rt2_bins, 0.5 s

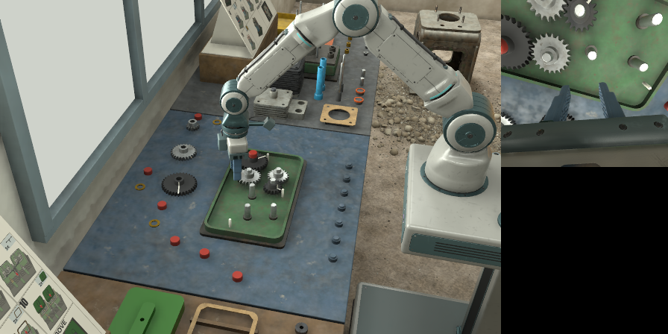R 614 51 90, 0 0 -100, -40 92 0, 41. Base. Camera 282 1265 1039, 19 -78 -60, -97 -24 1

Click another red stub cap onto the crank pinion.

0 136 215 113 128 128 128 161 128 128 128
